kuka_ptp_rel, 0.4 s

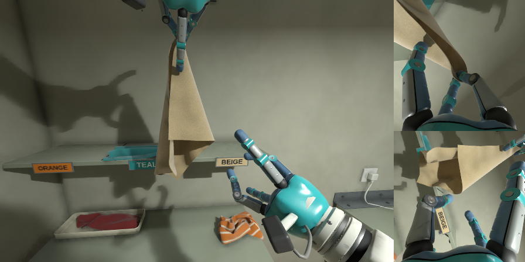R joints 6 35 -47 124 107 24 -25, 412 -89 1202, 81 54 23, 38 -77 51, 35, tips 0 -25 123, 96 0 109, 0 24 123, -96 0 109. L joints 114 32 -76 110 50 -106 9, 487 33 1469, 93 16 -34, -14 99 8, 0, tips 0 3 124, 75 0 122, 0 -4 127, -75 0 122. Torso joints 677. Base. Head 0 12. Camera 169 0 1326, 98 0 -21, 0 -100 0

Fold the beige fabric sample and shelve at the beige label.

R: PTP_REL {A1 -0.04, A2 -5.11, A3 -3.70, A4 -1.36, A5 -4.37, A6 8.26, A7 -13.67}
R: GRIP(33.7)
R: SET_thumb({thumb_x 0.0, thumb_y 1.7, thumb_z -0.1})
R: SET_middle({middle_x 0.0, middle_y -1.0, middle_z 0.0})
L: PTP_REL {A1 0.01, A2 0.04, A3 0.03, A4 0.09, A5 0.02, A6 -0.05, A7 0.04}
